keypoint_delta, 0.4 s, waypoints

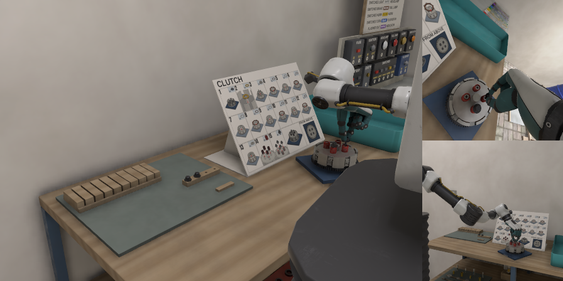R 394 400 1028, 0 100 0, 82 1 58, 1, tips 15 35 124, 16 57 125, 7 45 63, -10 42 56, -22 42 51. Base. Camera 512, 0 37 93, 100 1 0

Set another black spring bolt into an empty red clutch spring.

R500509501504500503496500498t502512496i502489496m500500500r500500500l501499500 B500500500
